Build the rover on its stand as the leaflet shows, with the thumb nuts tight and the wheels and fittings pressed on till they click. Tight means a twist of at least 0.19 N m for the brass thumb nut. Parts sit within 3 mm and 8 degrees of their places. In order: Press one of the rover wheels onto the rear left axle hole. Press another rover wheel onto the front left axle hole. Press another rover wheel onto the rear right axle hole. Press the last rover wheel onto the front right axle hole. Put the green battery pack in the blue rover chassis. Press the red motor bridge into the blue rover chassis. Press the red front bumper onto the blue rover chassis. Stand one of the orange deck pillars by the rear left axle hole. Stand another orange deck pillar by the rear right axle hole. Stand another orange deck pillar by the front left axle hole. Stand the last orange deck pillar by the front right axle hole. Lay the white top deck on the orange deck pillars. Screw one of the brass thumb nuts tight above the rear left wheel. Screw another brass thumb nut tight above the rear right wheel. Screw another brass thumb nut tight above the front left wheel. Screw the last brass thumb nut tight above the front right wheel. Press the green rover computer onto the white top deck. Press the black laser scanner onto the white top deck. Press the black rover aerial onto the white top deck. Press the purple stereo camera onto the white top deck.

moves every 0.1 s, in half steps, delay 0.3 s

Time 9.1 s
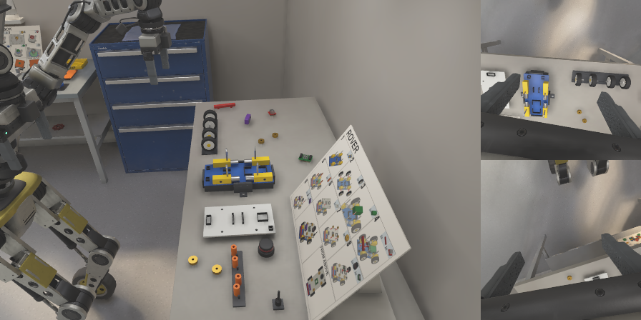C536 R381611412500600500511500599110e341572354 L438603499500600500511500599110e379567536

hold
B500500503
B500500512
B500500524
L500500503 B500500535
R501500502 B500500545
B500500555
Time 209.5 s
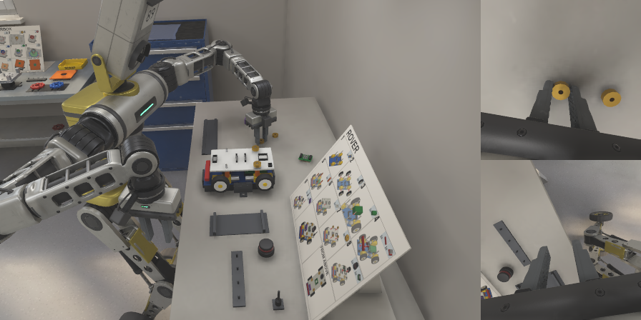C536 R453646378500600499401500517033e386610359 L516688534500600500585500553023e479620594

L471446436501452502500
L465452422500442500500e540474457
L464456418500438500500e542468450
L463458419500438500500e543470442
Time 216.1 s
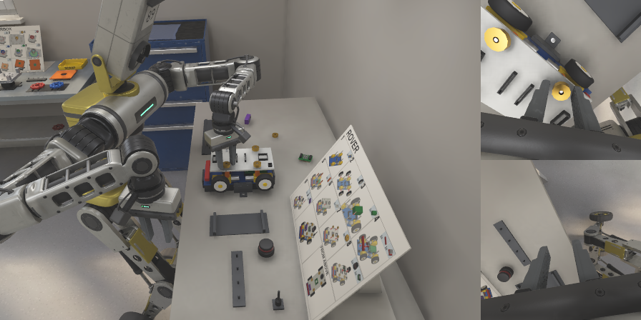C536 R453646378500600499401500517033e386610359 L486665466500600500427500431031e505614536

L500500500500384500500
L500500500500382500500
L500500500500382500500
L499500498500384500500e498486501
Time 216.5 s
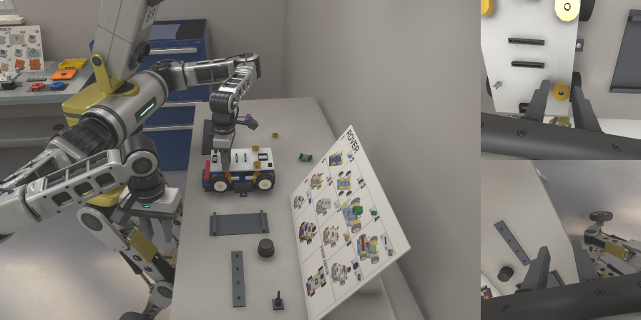C536 R453646378500600499401500517033e386610359 L486665466500600500508500400031e504612536

L500500500500384500500
L500500500500384500500
L500500500500384500500
L500500500500384500500e497484500
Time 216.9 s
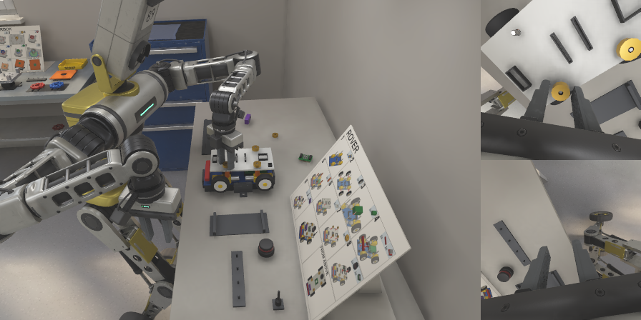C536 R453646378500600499401500517033e386610359 L486665466500600500583500445031e504610536

L500500500500384500500
L500500500500384500500
L500500500500384500500e497484500
L500500500500384500500
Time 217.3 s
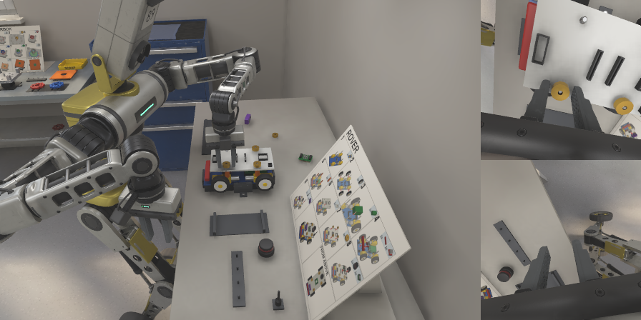C536 R453646378500600499401500517033e386610359 L486665466500600500595500530031e504607536

L500500500500384500500
L500500500501384502500e496482498
L500500500500384500500
L500500500500384500500
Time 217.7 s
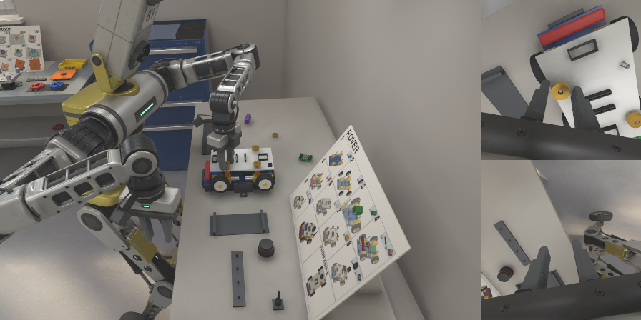C536 R453646378500600499401500517033e386610359 L486665466500600500536500593031e503605536

L498500501500384500500
L500500500500382500500e493478498
L500500500500400500469
L500498500500484500500
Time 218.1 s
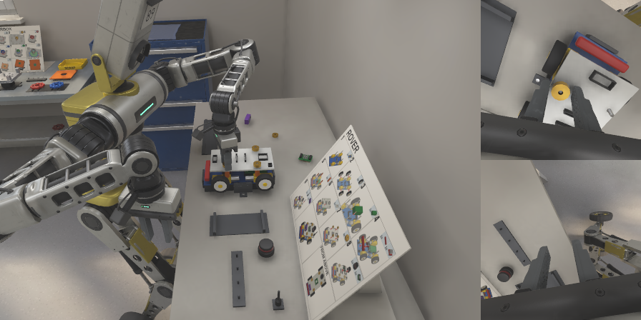C536 R453646378500600499401500517033e386610359 L486665466500600500450499587031e502601536

L500500500500570500500
L500500500500608500500
L500500500500616500500e504514502
L500500500500618500500
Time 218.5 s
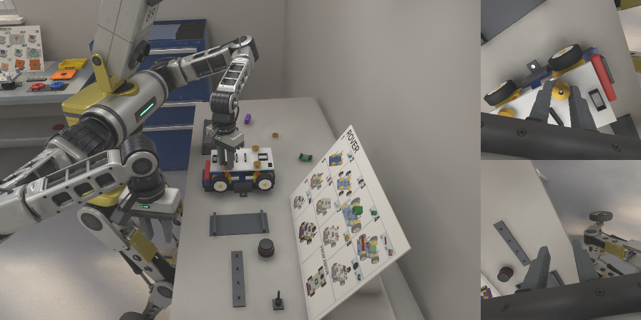C536 R453646378500600499401500517033e386610359 L486665466500600500437499578024e502600535

L500500500500618500500
L500500500498616501500
L500500500498616501500e503512503
L500500500500616500500
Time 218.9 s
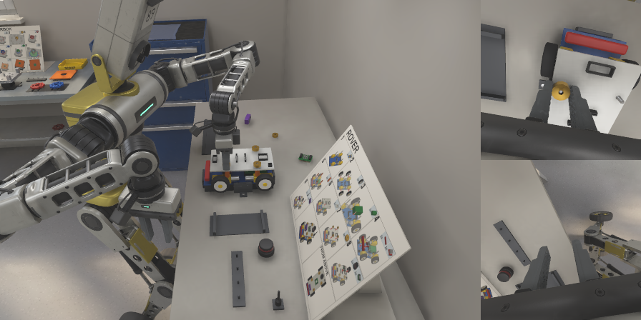C536 R453646378500600499401500517033e386610359 L486665466500600501522499598024e503604535

L500500500500616500500
L500500500500616500500
L501500502500616500500e503512503
L501500502500618500500
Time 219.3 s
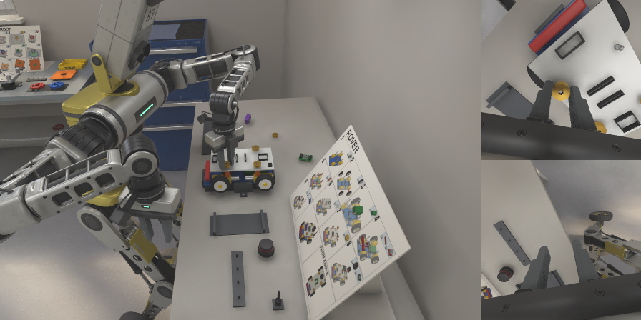C536 R453646378500600499401500517033e386610359 L486665466500600500590500544024e504607536

L501500502500618500500
L501500502500616500500e500506497
L501500502500616500500
L501500502500616500500
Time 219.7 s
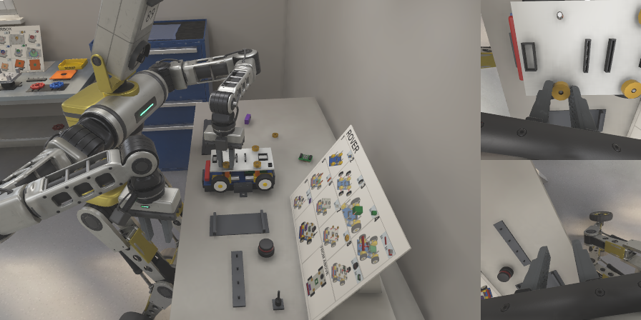C536 R453646377500600499401500517033e386610359 L486665466500600500590500457024e504611536

L501500502500616500500
L501500502500616500500e500504500
L501500502500616500500
L501500502500616500500
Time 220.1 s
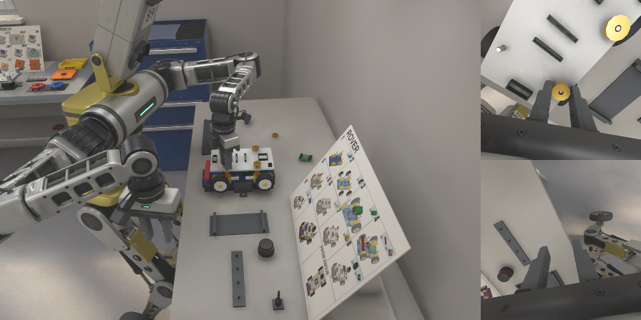C536 R453646378500600499401500517033e386610359 L485665466500600500523500403024e504613536

L501500502500616500500
L501500502500616500500e500506497
L500500500500618500500
L500500500500618500500
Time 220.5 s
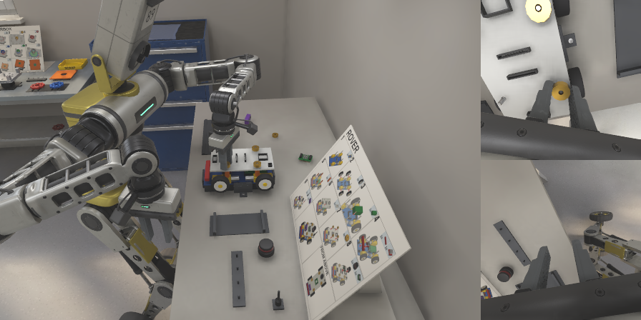C536 R453646378500600499401500517033e386610359 L485665466500600500439500421024e505615535

L500500500500608500500
L500500500500566500500e500500500
L500500500500522500500
L500500500500504500500
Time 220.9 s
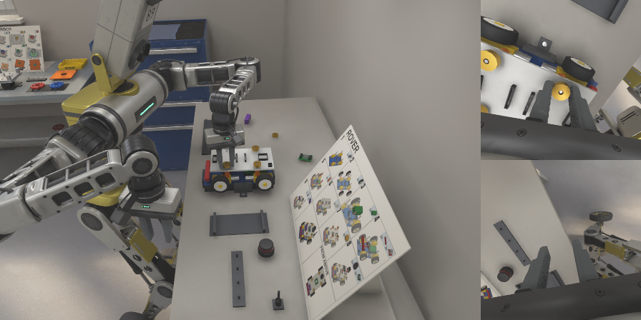C536 R453646378500600499401500517033e386609359 L486665466500600500401500487024e505616535

hold
hold
L500500500500450500510
L500500500500400500507
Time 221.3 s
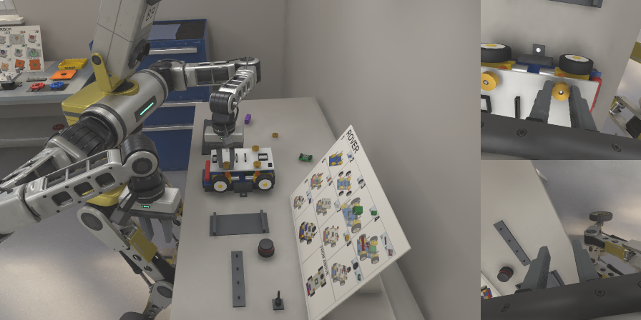C536 R453646378500600499401500517033e386609359 L486665466500600500400500506024e505616535

L500500500500384500500e498486501
L500500500500384500500
L500498500500384500500
L500500500500384500500
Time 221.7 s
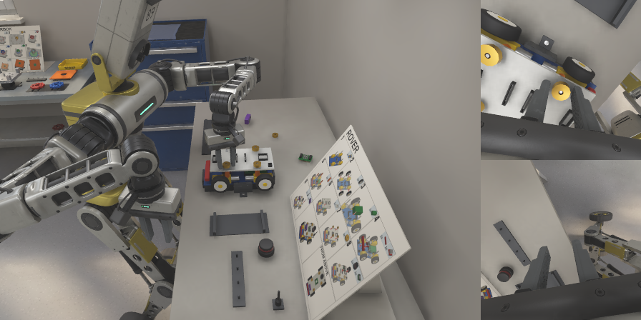C536 R453646378500600499401500517033e386610359 L486665466500600500414500449031e505615535

L500500500500384500500
L500500500502384499500e499486498
L500500500502384499500
L500500500500384500500
